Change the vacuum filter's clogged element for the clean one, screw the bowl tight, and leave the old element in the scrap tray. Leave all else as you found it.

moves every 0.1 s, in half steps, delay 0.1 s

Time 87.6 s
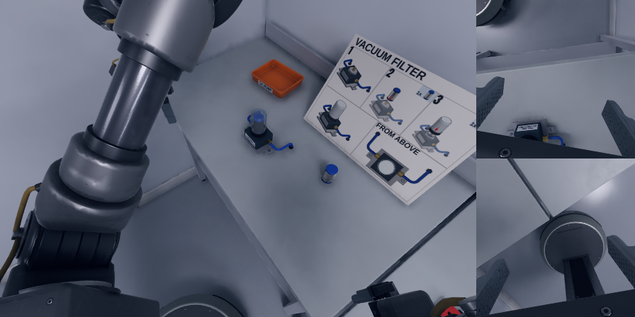C556 R541606244500600500522500402110e532526182 L446615374501600500479501598110e486523331

hold
L508500491500504500500
L520500480500512500500
L536500462500522500500
L548498449500532500500
L556498440500536500500
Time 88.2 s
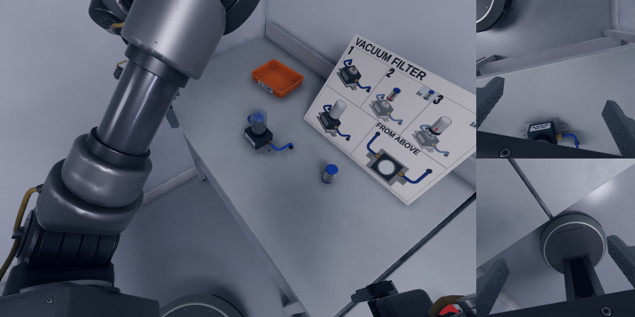C556 R541606244501600500522500402110e532526182 L451616369501600500490500599110e490523327

L556500437500536500500
L554500439500536500500
L556500440500536500500
L549500450499530499500
L536500462499522499500
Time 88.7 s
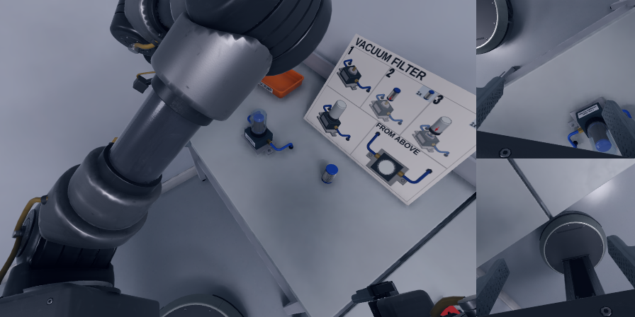C556 R541606244500600500522500402110e532526182 L466616353500600500522500597110e503524310

L520500478500514500500
hold
hold
hold
hold
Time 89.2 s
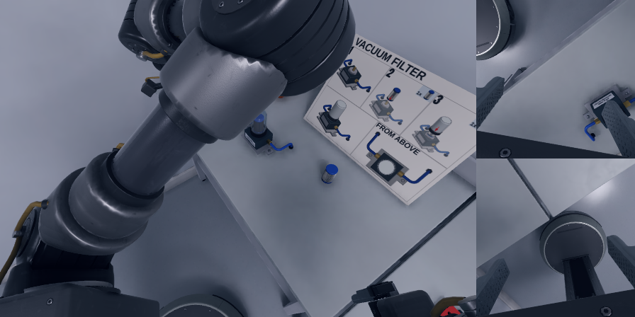C556 R541606244500600500522500402110e532526182 L469616349500600500531500595110e506525303

hold
B500500505
B500500512
B500500521
L497500500 B500500529
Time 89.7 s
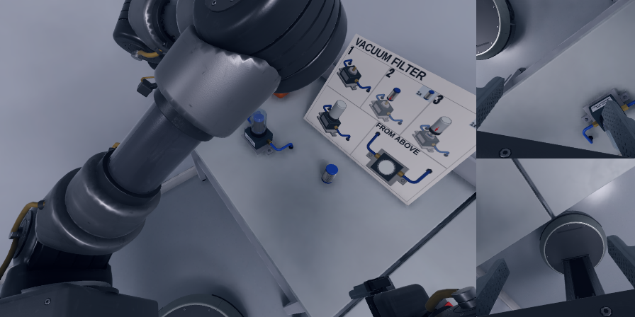C556 R540606246500600501524500403110e533526183 L466616350500600500528500596110e505525304

L497500500 B500500537
L497500500 B500500544
R499500501 B500500551
L497500500 B500500557
B500500562
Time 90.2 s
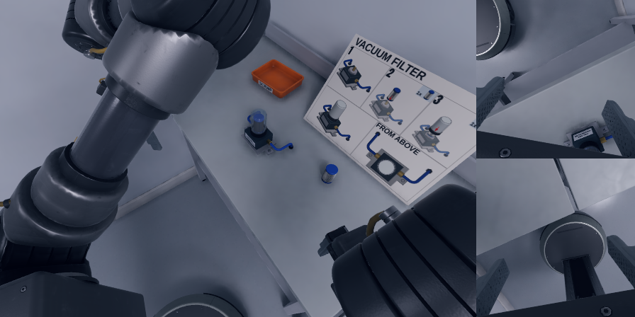C556 R532606264500600501539500408110e535526199 L442616353500600500512500599110e489525314

B500500568
B500500572
L497500500 B500500576
R499498499 B500500579
R497498500 B500500580
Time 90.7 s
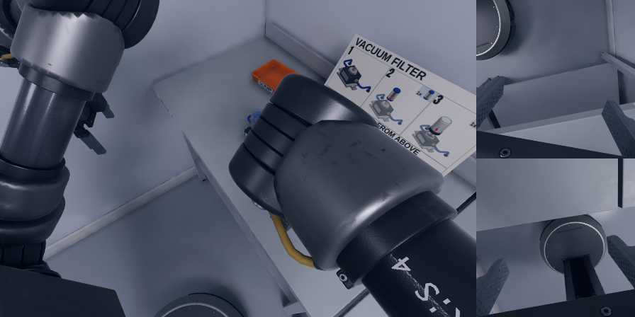C556 R514606289500600500563500422110e534526226 L403616351500600500485500599110e460525326

B500500582
B500500583
B500500581
B500500579
B500500579
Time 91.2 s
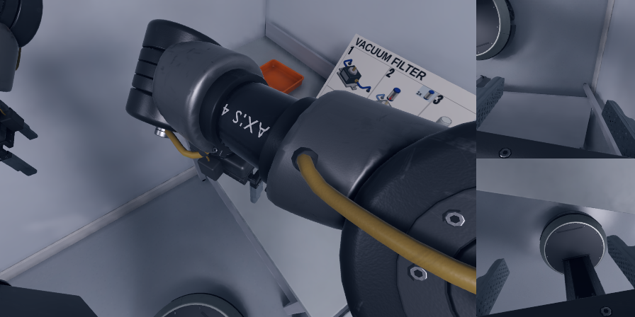C556 R485606310500600500583500445110e524526256 L360616335501600500456500590110e423525328

B500500576
B500500572
B500500567
B500500561
L503498500 B500500556
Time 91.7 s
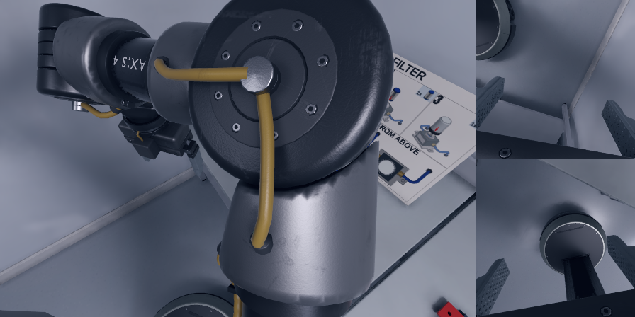C556 R456606320500600501595500470110e507526280 L329616311501600500433500574110e390525321

B500500549
R503500500 B500500542
L503500500 B500500535
B500500527
L503498503 B500500519
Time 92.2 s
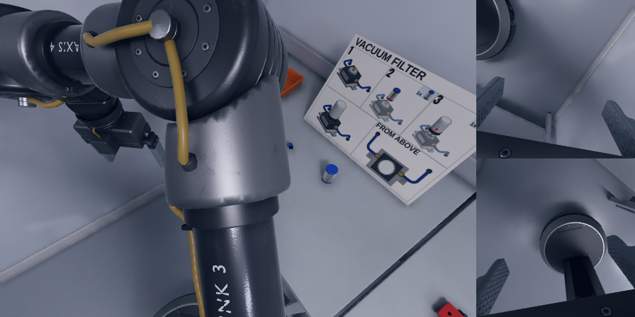C556 R437606323500600501599500486110e493526292 L313616292500600500421500562110e371525312

R503500500 B500500511
R503500500 B502500503
L503500500 B512500500
B526500499
B539500499
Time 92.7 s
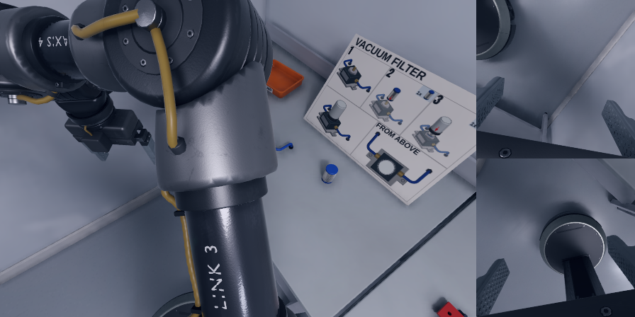C556 R435605325500600501599500489110e490526296 L312615291500600501420500560110e367525311

R502506513 B550500499
B557500499
L500500503499500499500 B558500499
B553500500
B546500500
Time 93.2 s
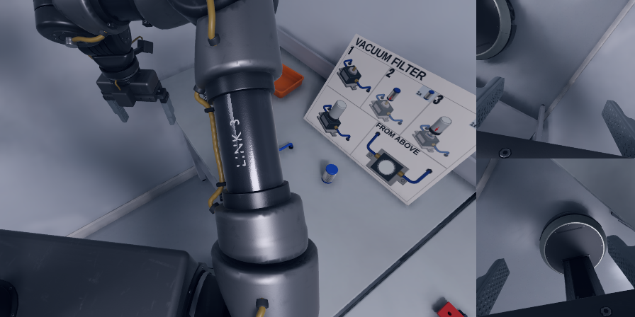C556 R439606355500600500599500488110e494526323 L316616322501600500420501560110e371525338

B535500500
B521500500
B507500499
B501500494
B500500487
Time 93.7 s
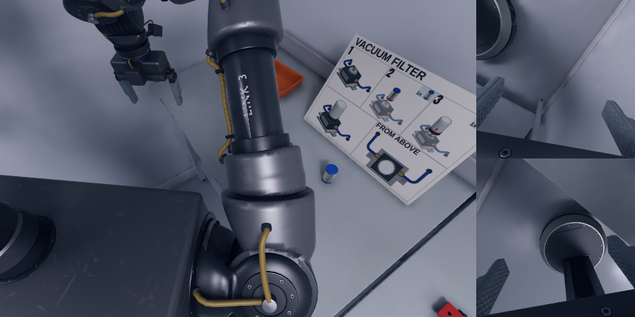C556 R440606368500600500599500488110e496526339 L317616335501600499420501560110e372525354

B499500480
L505500507 B499500473
L503500505 B500500465
B500500458
R503498497 B500500452
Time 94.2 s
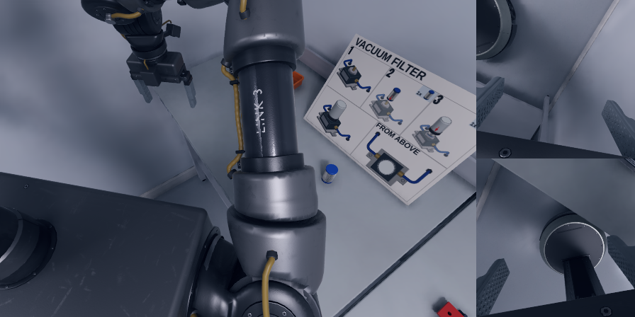C556 R451606367500600500598500478110e503526333 L326616346501600500426501568110e381525359

B500500446
R503500500 L501500501 B500500441
L503500503 B500500436
R501500499 B500500431
B500500428
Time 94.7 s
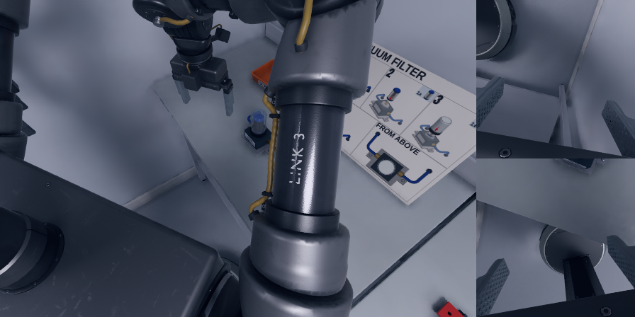C556 R476606361500600501590500457110e519526318 L349616369501600500443501582110e405525369

B500500424
B500500421
R501500499 B500500420
B500500417
B500500416
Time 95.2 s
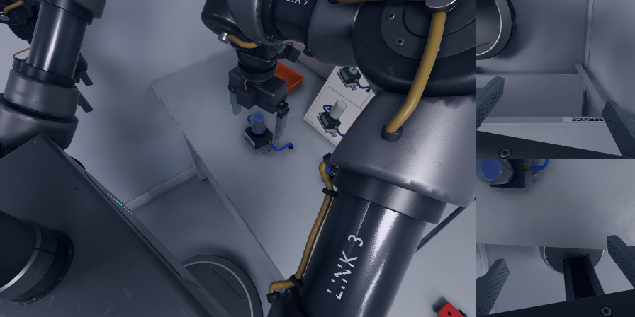C556 R506606344500600501574500433110e534526291 L387616389501600499470501595110e440525373

B500500418
B500500419
B500500419
L500500500 B500500421
B500500424
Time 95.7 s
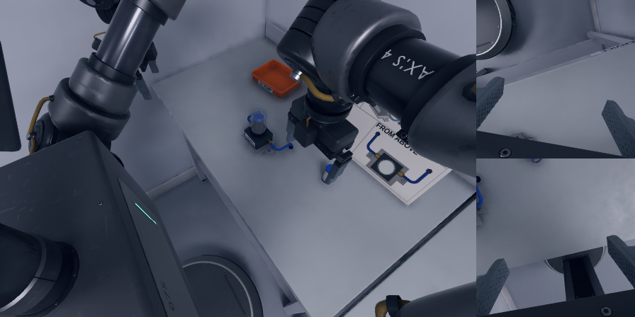C556 R531606318500600501549500413110e541526259 L432616398500600499501501600110e477525366

B500500427
B500500431
B500500435
B500500440
L497500500 B500500445
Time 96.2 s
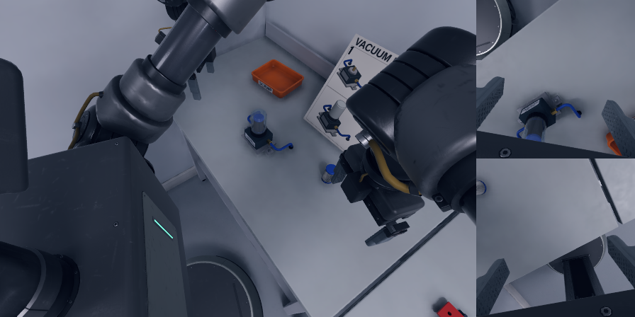C556 R545606291500600500525500403110e539526231 L471616395500600499527501596110e506525351

B500500451
R499500501 B500500458
B500500464
L497500500 B500500471
B500500479
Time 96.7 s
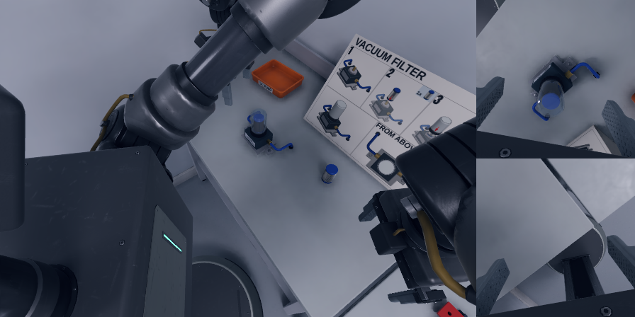C556 R550606273500600500508500400110e533526214 L493616387500600499543501590110e523525338

R499498501 B500500486
R500498503 L497500503 B500500493
hold
R499500501
hold
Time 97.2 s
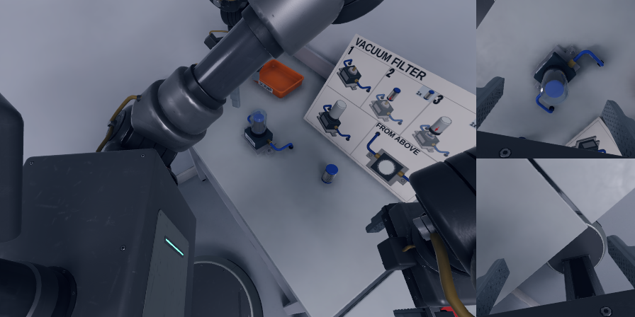C556 R551606269500600500505500400110e531526209 L498616385500600499546501589110e526525334

hold
L501504499500508500500
L504508498500516500500
L507514498500522500500
L510516498500528500500
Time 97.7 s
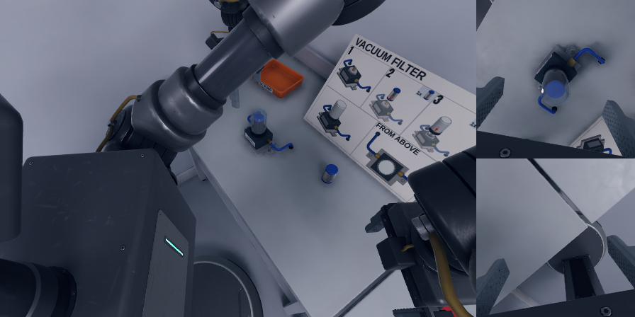C556 R550606269501600500505500400110e531526210 L498617385500600499553501585110e527526334

L508516497500532500500
L508516497500532500500
L508516497500532500500
L508516497500532500500
L510516498501532499500
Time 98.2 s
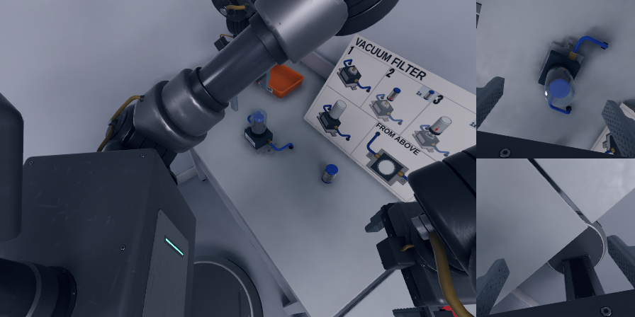C556 R550606269501600500505500400110e531526210 L500621385500600499574501567110e529529334

L510516495501532499500
L510516495500532500500
L510516495500532500500
L508516497500532500500
L508518497500532500500e504508501
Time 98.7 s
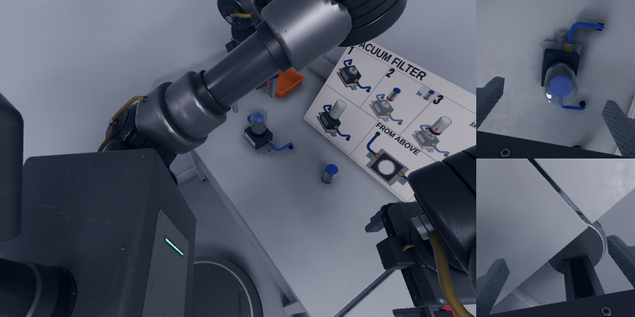C556 R550606269501600500505500400110e531526210 L503626384500600499591501542110e532533334

L508518497500532500500
L508518497500532500500
L510516495500532500500
L510516498500532500500
L507512498500526500500
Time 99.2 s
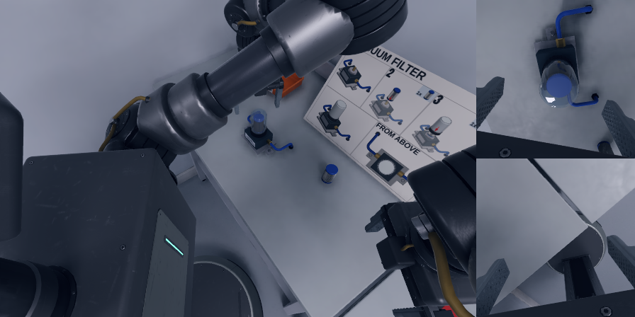C556 R550606269501600500505500400110e531526210 L505630383499600499599501514110e534536334

L504510498501516499500
L501504499501508499500
hold
hold
hold
L500508500500500500463
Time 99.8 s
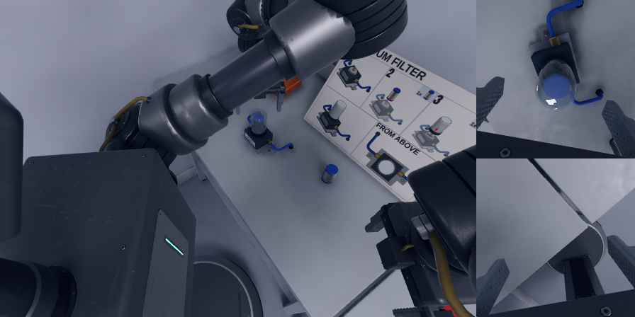C556 R550606269501600500505500400110e531526210 L506632383500600500600500503110e535538334

L500518500
L500530500
L501538501
L501542501
L500540500
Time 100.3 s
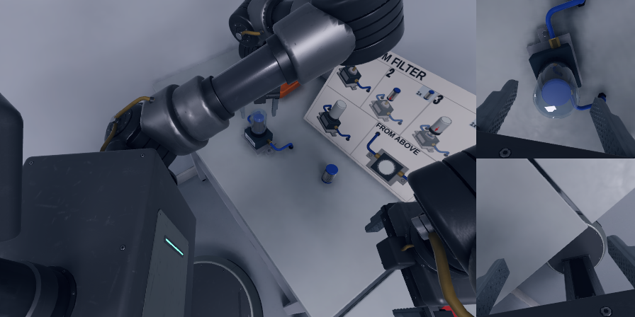C556 R550606269501600500505500400110e531526210 L506638383500600500600500503074e537542336

L501538499
L503538497500500500500
L503530497
L501520499
L500510500
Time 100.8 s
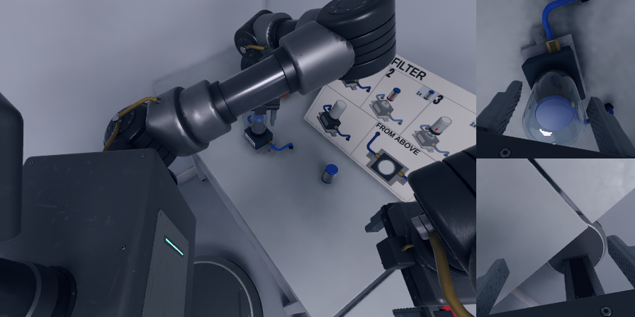C556 R550606269501600500505500400110e531526210 L507648383499600499600501503073e540551339

hold
hold
hold
L499500499500500500493
L496500499
hold
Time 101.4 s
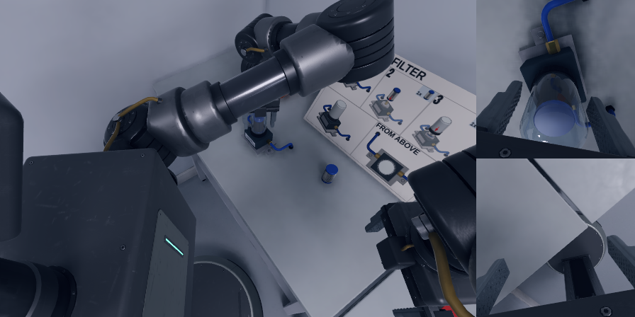C556 R550606269501600500505500400110e531526210 L507649383500600500600500503073e540552339

L499498501500500500493
L500498500
L500500500500500500493
hold
L499500499500500500493
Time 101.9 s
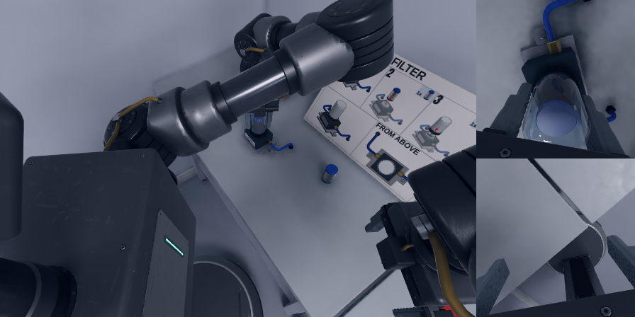C556 R550606269501600500505500400110e531526210 L506649383500600500600500504052e540552340

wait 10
L500500500
hold
hold
hold
hold
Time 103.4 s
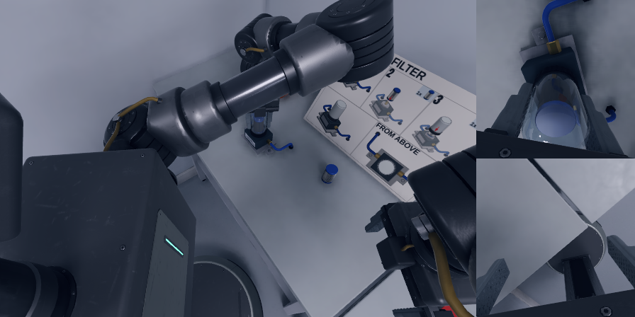C556 R550606269501600500505500400110e531526210 L506649383500600499600500504051e540552340

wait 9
L500500500500492500500
L500500500500480500500
L500500500500470500500
L500500500500466500500
L500500500500466500500
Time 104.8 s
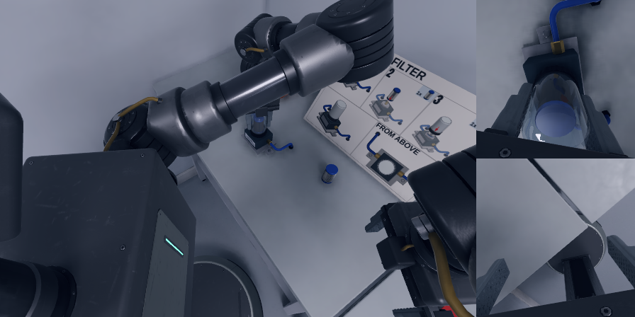C556 R550606269501600500505500400110e531526210 L506649383500600499599500517051e540552340

L500500500500466500500
L500500500500466500500
L500500500500466500500
L500500500500466500500
L500500500500468500500
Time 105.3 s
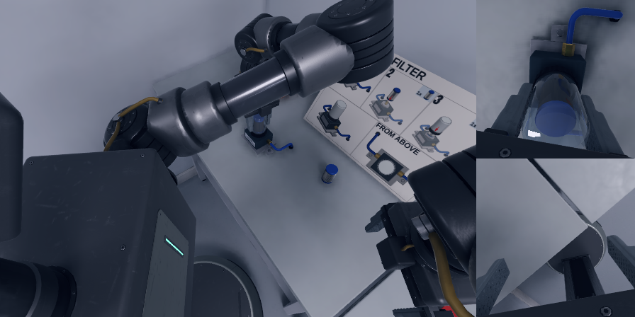C556 R550606269501600500505500400110e531526210 L506649383500600499589500546051e540553340

L500500500500468500500
L500500500500468500500
L500500500500468500500
L500500500500468500500
L500500500500468500500
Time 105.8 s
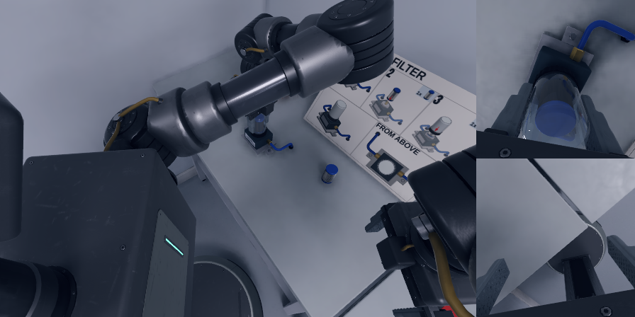C556 R550606269501600500505500400110e531526210 L507649382500600499572500569051e540553339

L500500500500468500500
L500500500500468500500
L500500500500468500500
L500500500500474500500
hold
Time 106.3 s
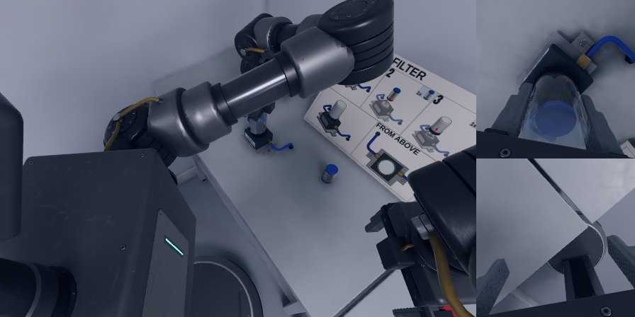C556 R550606269501600500505500400110e531526210 L507649382500600499550500587051e540553339

hold
hold
L500500500500482500500
L500498500500452500500
L500498500500428500500
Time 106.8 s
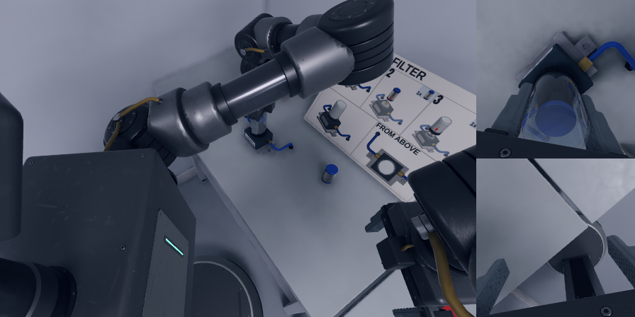C556 R550606269501600500505500400110e531526210 L507649382500600499539500592051e540554339

L500498500500420500500
L500498500500420500500
L500498500500420500500
L500498500500436500500
L500498500500468500500
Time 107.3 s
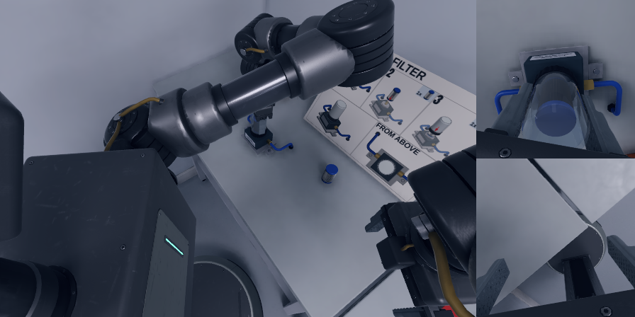C556 R550606269501600500505500400110e531526210 L507649382501600500470500595051e541554339

hold
hold
L500500500
L500498500
hold
L500496500
L500500500
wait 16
L500500500500500500514
hold
hold
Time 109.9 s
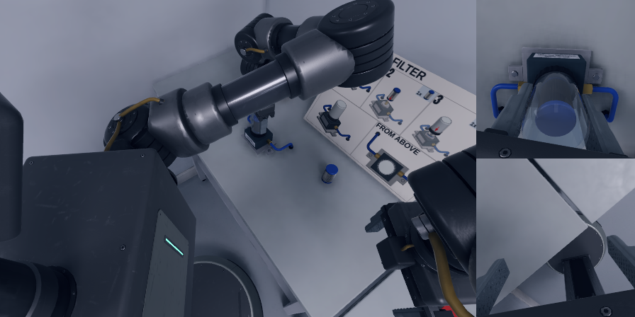C556 R550606269501600500505500400110e531526210 L507649382501600500462500593051e541554339

hold
hold
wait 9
L500500500500514500500
L500500500500538500500
L499500499500558500500
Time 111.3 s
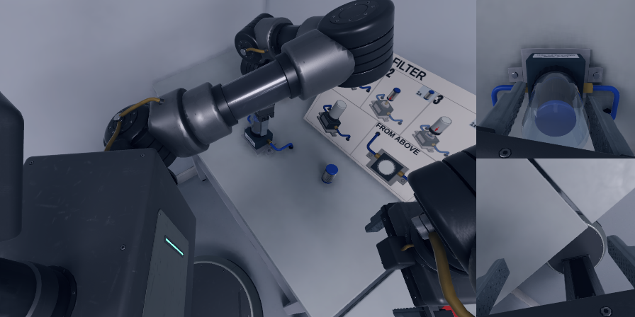C556 R550606269501600500505500400110e531526210 L507649383501600500469501595065e541555339

L499498499500564500500
L500498500500564500500
L500500500500564500500
L500500500500564500500
L500500500501564499500
